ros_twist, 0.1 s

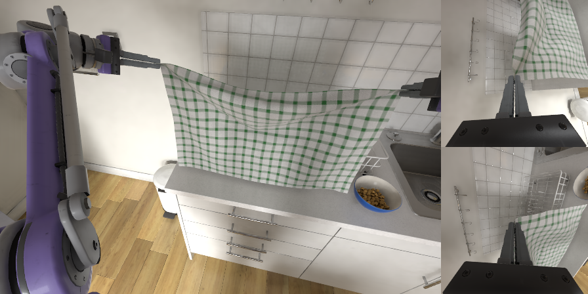R 560 -300 465, 87 5 -50, -50 0 -87, 2. L 561 321 471, 72 -57 -39, -47 0 -88, 2. Camera 37 18 707, 71 16 -69, 22 -98 0

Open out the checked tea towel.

right_twist: {linear: {x: 0.000, y: 0.000, z: 0.000}, angular: {x: 0.00, y: 0.00, z: 0.00}}
right_gripper: {position: 0.000}
left_twist: {linear: {x: 0.000, y: 0.000, z: 0.000}, angular: {x: 0.00, y: 0.00, z: 0.00}}
left_gripper: {position: 0.000}
